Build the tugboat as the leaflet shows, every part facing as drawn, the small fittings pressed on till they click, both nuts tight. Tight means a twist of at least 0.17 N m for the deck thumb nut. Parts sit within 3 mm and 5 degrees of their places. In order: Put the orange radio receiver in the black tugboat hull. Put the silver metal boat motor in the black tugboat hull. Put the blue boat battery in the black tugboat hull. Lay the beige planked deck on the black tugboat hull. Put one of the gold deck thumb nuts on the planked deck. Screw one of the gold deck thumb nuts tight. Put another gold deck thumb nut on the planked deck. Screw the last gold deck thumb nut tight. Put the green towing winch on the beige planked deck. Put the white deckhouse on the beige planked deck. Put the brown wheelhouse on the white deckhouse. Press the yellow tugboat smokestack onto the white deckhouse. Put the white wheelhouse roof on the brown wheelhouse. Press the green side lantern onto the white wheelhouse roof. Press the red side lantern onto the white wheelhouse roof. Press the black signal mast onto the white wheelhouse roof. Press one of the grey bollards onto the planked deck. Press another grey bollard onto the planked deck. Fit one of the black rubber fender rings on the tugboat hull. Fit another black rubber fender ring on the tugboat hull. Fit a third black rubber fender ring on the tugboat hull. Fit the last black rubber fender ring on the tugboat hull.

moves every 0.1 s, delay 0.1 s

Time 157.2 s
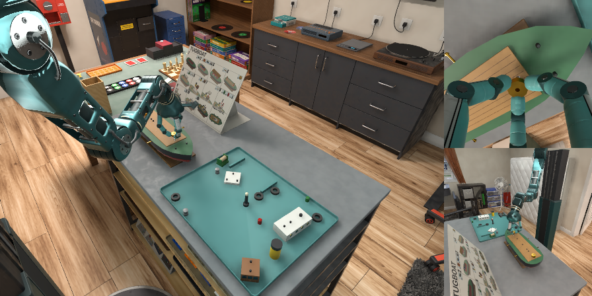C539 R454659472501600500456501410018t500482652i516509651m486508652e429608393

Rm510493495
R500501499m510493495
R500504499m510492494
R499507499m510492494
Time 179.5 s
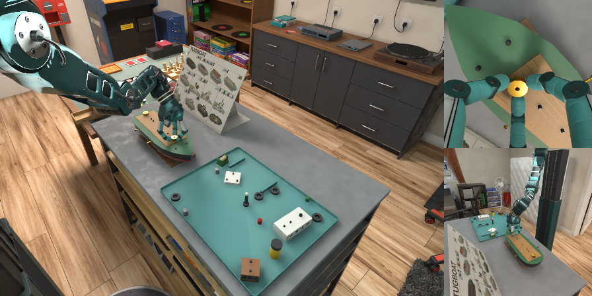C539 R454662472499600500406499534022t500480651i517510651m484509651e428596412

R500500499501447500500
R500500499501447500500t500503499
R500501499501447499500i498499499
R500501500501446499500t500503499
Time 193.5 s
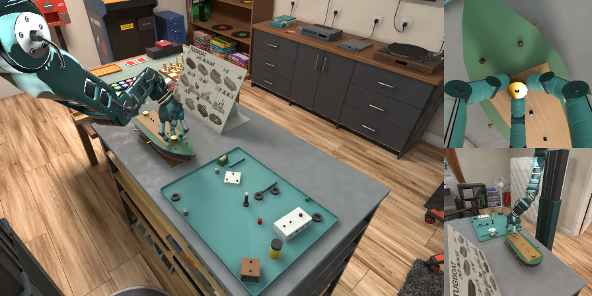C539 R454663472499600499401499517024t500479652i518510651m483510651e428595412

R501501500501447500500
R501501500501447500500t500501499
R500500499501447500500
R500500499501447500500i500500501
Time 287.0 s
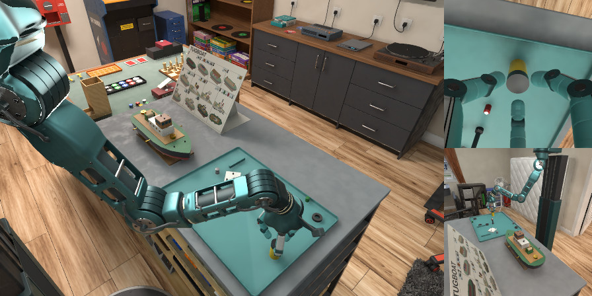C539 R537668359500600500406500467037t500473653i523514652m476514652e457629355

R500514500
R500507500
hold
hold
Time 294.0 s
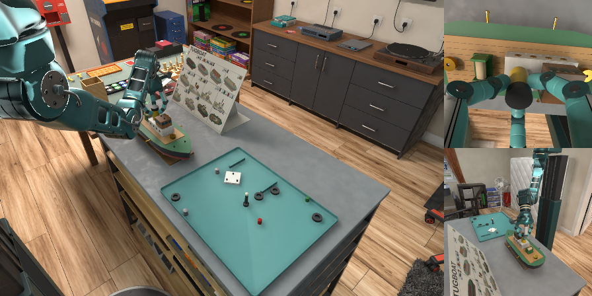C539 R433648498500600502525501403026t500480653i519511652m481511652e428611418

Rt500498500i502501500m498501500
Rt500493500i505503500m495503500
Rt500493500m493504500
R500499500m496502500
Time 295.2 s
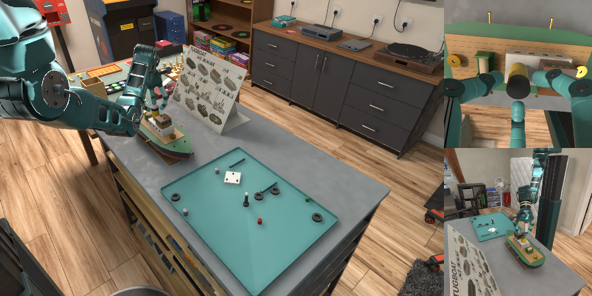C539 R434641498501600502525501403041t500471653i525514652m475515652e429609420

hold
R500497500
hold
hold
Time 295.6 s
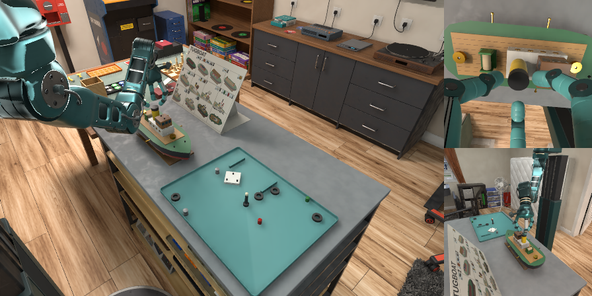C539 R434638498501600501525501403041t500471653i525514652m475515652e429608421

hold
Rt500492502i507504502m494504502
Rt500475505i522513505m478513505
Rt500456503i538522503m462522503
Rt500457498i540523498m460523498
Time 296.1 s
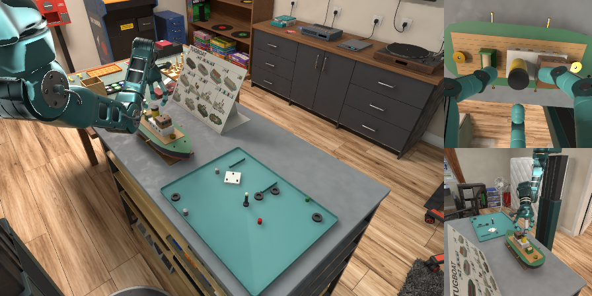C539 R434638498501600501525501403070t500456657i537522656m462522656e429608421

Rt500471496i529517495m471516495
Rt500483496
Rt500491498
hold
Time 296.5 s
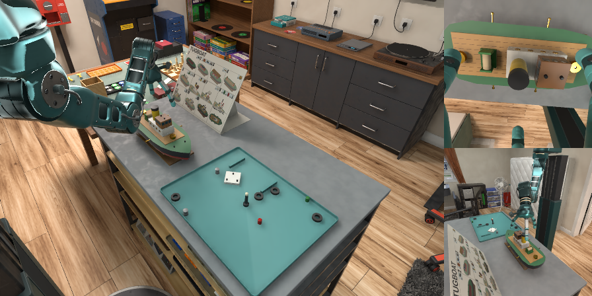C539 R434638498501600501525501403148t500415653i572542653m428542653e429608421

Rt500500499
R500499500t500502500
R500493500
R500484500500498498500
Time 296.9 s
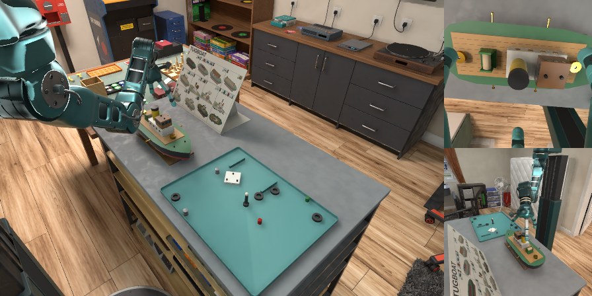C539 R434637498501600501525501403148t500415652i573542653m427542652e429608421

R499472500502491489500
R499466498503483478500t500503500i498499500m503498500
R505474492502475469500t500508500i493496500m508496500
R513487486500470464500t500512500i490494500m511494500
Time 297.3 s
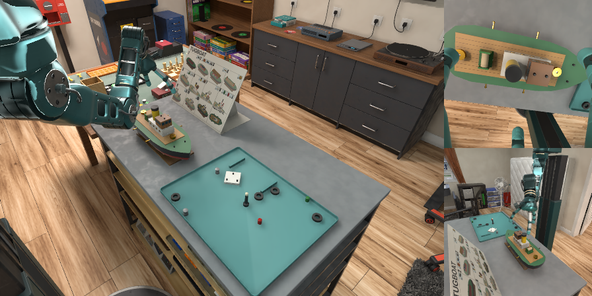C539 R434626498521598506541497409148t500418653i572541653m429541653e426605423

R523502479496467462500t500510500i491495500m510494500
R530512475492465463500t500508500i491495500m510494500
R534517473489464465500t500505500i491495500m510494500
R535517473487463467500t500505500i491495500m510494500
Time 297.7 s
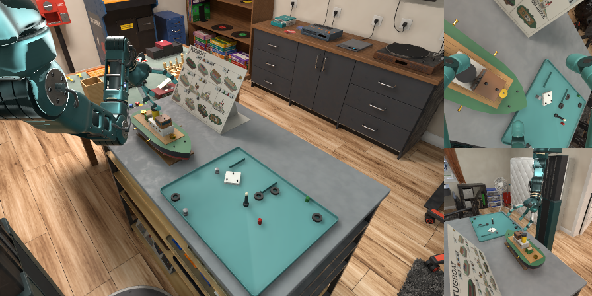C539 R447628488565573524570456444118t500431653i558534653m444533653e421618412

R535516473485462470500t500506500i491495500m510494500
R535515473484461472500t500507500i491495500m510494500
R535515473484460475500t500508500i491495500m510494500
R536516472484459477500t500508499i490494499m510494498
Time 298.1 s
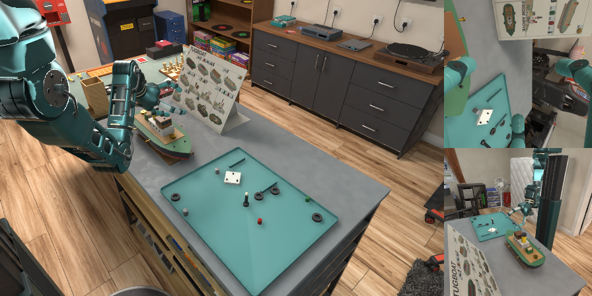C539 R460633478571554546564424490098t500438653i549528653m454527653e423626399

R537515473485459479500t500509500i490494499m510494494
R537515473486458479500t500509499i490494494m510494489
R536515473486458480500t500509500i490494490m511494486
R535515474487458479500t500510497i489494485m510494489
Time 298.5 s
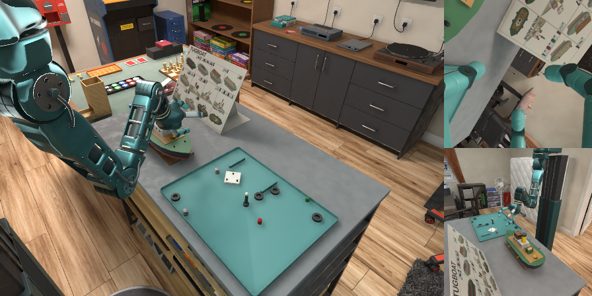C539 R475639467550548572530412537071t500449652i537521649m467519645e429633384

R536514475488458479500t500512492i490494489m510494494
R536514474487458478500t500511489i490494493m509495498
R536514474486459476500t500513487i491495498m510494500
R536514475485460475500t500511491i490494499m504498500
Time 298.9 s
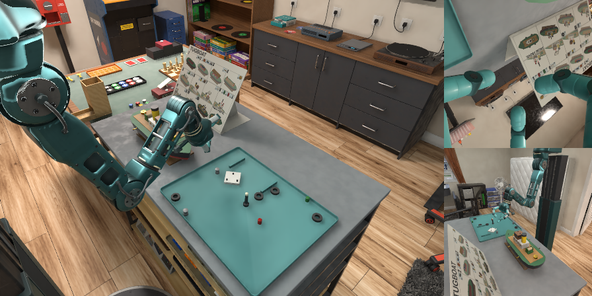C539 R489645456516552584475420555043t500463643i524514637m479512636e436634376

R536514476483460474500t500509495i491495500m504497500
R535514476480461473500t500506499i496498500m504498500
R532516478477463474500t500505500i497498500
R528518481474464475500t500505500
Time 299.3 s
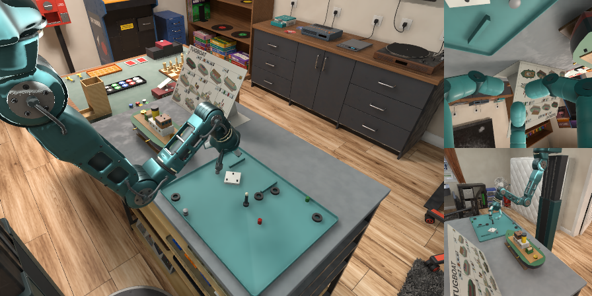C539 R503652445494571570422453541025t500474637i516509636m484509637e445632376

R520525488471465477500t500507500
R512531494468466479500
R504536499467468483500t500505500
R500536502469472486500t500501499i498499499m502499499
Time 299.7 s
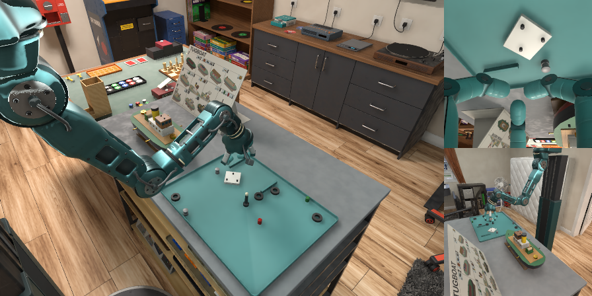C539 R511663439493595529401491506017t500481637i514508636m486508637e450628382

R499528503477481491500t500502498i495497497m505497497
R499519502487489495500t500501500i500500501m499500500
R499509501495495498500i501501501
hold
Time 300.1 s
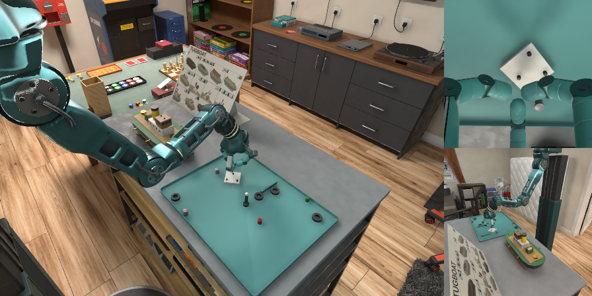C539 R511674439500600500402500482013t500483636i512507635m488507635e449626388

hold
hold
R500505500
R500510500
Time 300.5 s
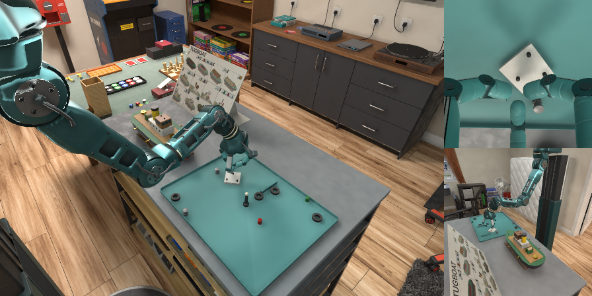C539 R511675439500600500402500482016t500483636i514508636m486508636e449626388

R500516500
R500518500500501500500
R499517500
R499512500
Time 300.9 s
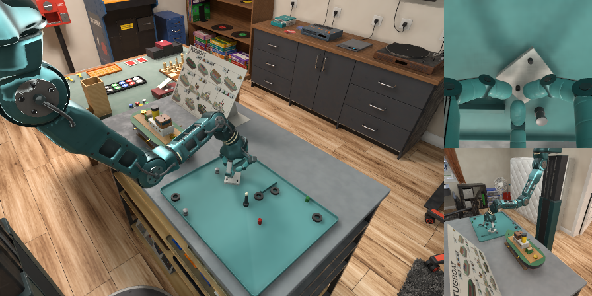C539 R511681439500600499401500483016t500483636i514508636m486508636e449626388

R499506500
R500502500
hold
Rt500503500i498499500m502499500
Rt500505500i496498500m504498500
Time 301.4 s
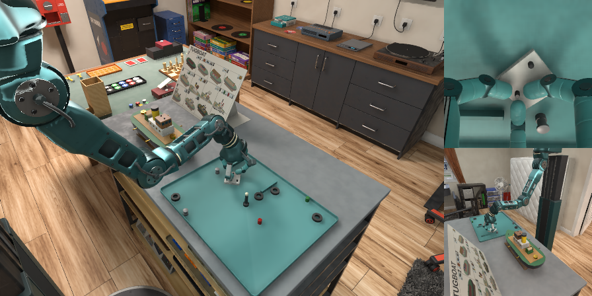C539 R511684439500600500401500483015t500484636i514508636m486508636e448626388

hold
Rt500504500i496498500m504498500
Rt500504500i496498500m504498500
Rt500504500i496498500m504498500
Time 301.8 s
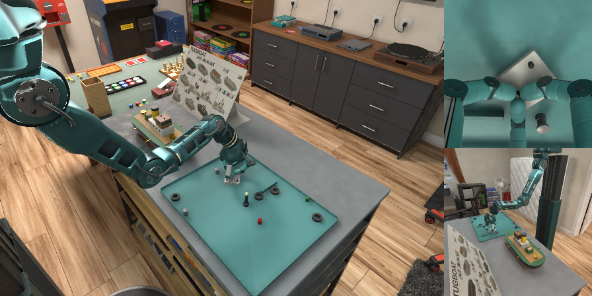C539 R511684439500600500401500483005t500490636i509505636m491505636e448626388

Rt500499500i496498500m504498500
Rt500501499i498499499m502499499
Rt500504496i495497495m505497495
Rt500508495i492495492m508495492
Rt500508495i491495492m509495492
R500499500t500507496
R500492500
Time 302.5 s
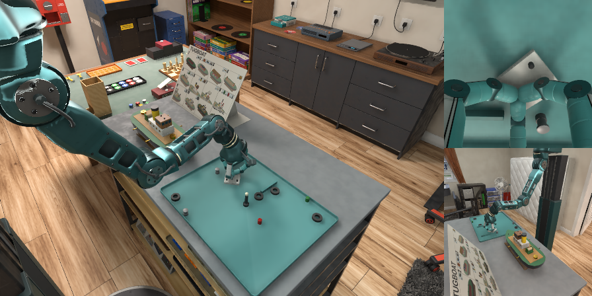C539 R511684439500600500401500483001t500491635i507504636m492504636e448626388

R500481501500499500500
R499463501500495500500
R496450504500490500500
R482449513500486501500
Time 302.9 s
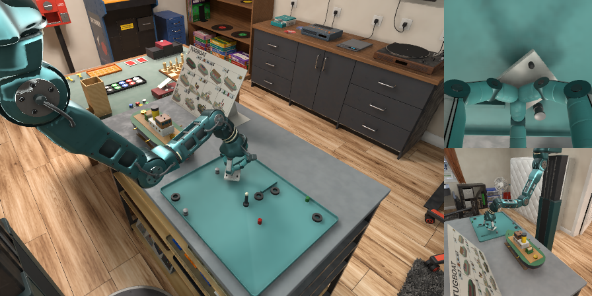C539 R510676440500600500402500480001t500491636i507504636m492504636e449626388

R465457524500484501500
R453468532499485501500
R448475536499485501500
R447478538500486501500
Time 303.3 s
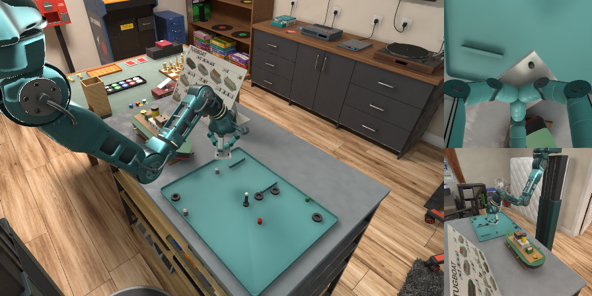C539 R496656450500600500409500458001t500491636i507504636m492504636e444625394

R447478538500486501500
R447478537500486501500
R447478537500486501500
R447479537500486501500
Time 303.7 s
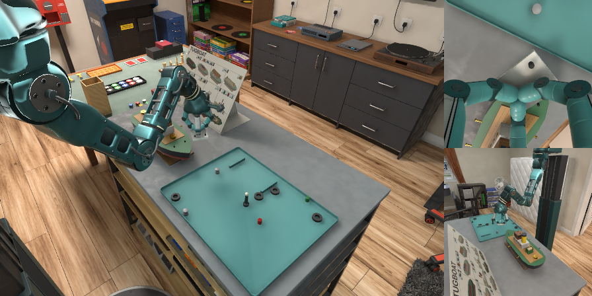C539 R474647466500600499420499440001t500491636i507504636m492504636e437621404

R447479537500486500500
R447478537500486500500
R448480536500486501500
R456495530500485501500
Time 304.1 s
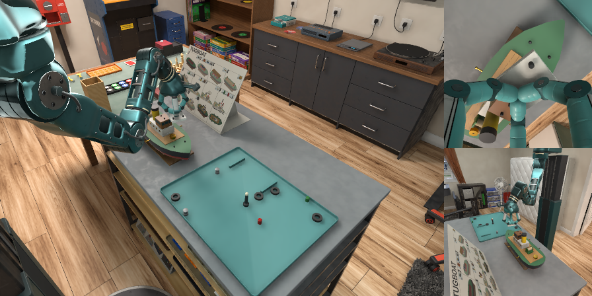C539 R454639480500600499432499427001t500491636i507504636m492504636e431616412

R467512522500486501500
R482521512500490501500
R494520504501494500500
R501513500
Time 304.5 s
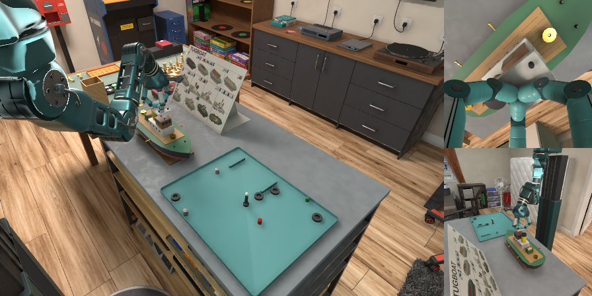C539 R440643490499600498447498415001t500491636i507504636m492504636e425613416

R501505499
hold
hold
R500501500502500499500
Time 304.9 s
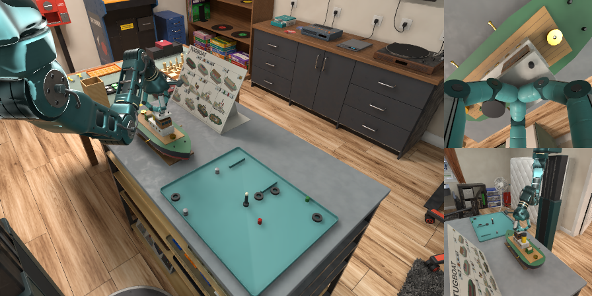C539 R440645490500600499448499414001t500491636i507504636m492504636e425614416

R501502500503499498500
R501504499503499498500
R501505500
R500507500501500499500
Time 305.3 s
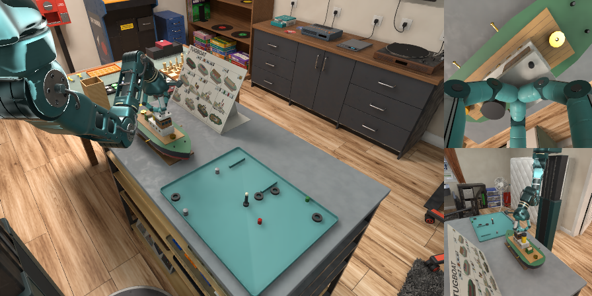C539 R440646490502600502449503414001t500491636i507504636m492504636e424616413

R500507500
hold
R500501500
hold
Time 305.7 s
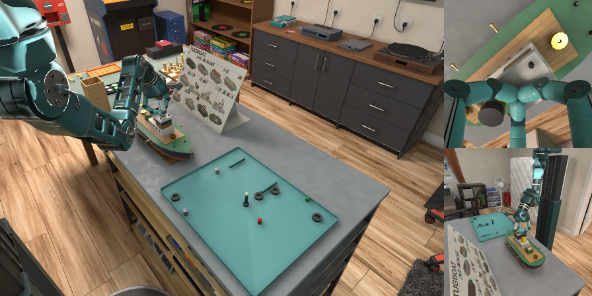C539 R440648490503600503449504414001t500491636i507504636m492504636e424617413

hold
Rt500503498i495497496m505497496
Rt500500499i499500500m501500500
Rt500499500i501500500m499500500
Rt500498500i502501500m498501500
Rt500497500i503501500m498501500
Rt500497500i503502500m497502500
Rt500495500i505503500m495503500
hold
